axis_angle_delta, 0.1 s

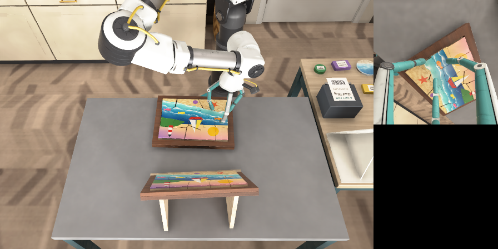R 288 -254 872, -2 -15 -99, -9 -98 16, 58, tips 0 -35 199, 31 18 200, -31 18 200. Base. Camera 767 -687 1734, -48 29 -83, 53 85 -2

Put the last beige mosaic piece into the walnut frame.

position: 0.0 -0.4 2.9; rotation: 0.98 -0.21 -0.03 0.5; gripper: 6.4; thumb: 0.0 -0.4 0.0; index: 0.3 0.2 0.0; middle: -0.4 0.2 0.0
base: 0.0 0.0 0.0
